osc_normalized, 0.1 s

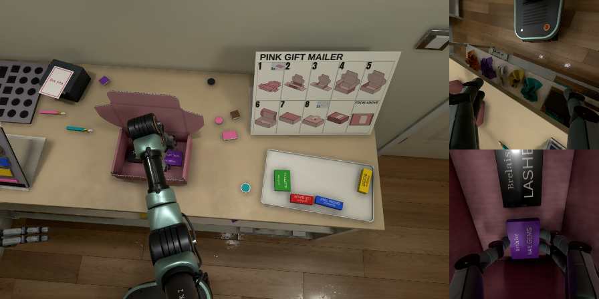R 613 -179 22, -3 -12 -99, 96 -27 0, 45, tips 0 -31 145, 12 31 147, -12 31 147. L 418 242 88, -1 -46 -89, 1 89 -47, 126, tips 0 75 145, 12 -74 147, -12 -74 147. Base. Camera 252 -298 1004, 34 -6 -94, -19 -98 0

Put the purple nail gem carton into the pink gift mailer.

[0.004, 0.000, -0.003, 0.000, 0.000, 0.000, 0.52, 0.000, -0.019, 0.000, 0.000, 0.011, -0.001, 0.000, 0.007, 0.005, 0.000, 0.000, 0.000, 0.000, 0.000, 0.000, -1.00, 0.000, 0.000, 0.000, 0.000, 0.000, 0.000, 0.000, 0.000, 0.000, 0.000, 0.000, 0.000]
